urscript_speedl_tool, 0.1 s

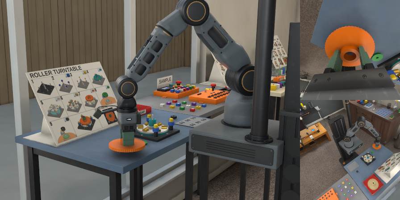R -79 443 1370, 1 100 1, -21 0 98, 46. Base. Camera 496, 0 22 98, 100 0 0

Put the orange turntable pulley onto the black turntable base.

speedl(in_tool([-0.051, 0.087, -0.150, 0.00, 0.01, 0.26]), a=5)
rq_move(155)
set_base([0.000, 0.000, 0.00])
